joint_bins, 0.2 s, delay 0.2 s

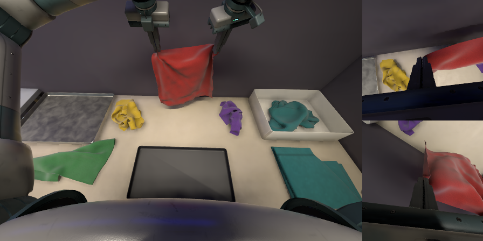R joints 132 26 -126 103 -78 57 45, 680 -129 402, 41 5 -91, -37 92 -12, 2. L joints 104 30 -84 100 81 -92 70, 686 120 401, 40 0 -92, 0 -100 0, 2. Torso joints 765. Base. Camera 128 2 678, 56 2 -83, 3 -100 0

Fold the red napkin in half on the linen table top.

127 125 126 125 123 126 153 0 127 127 127 124 122 132 126 2 128 128 128 128
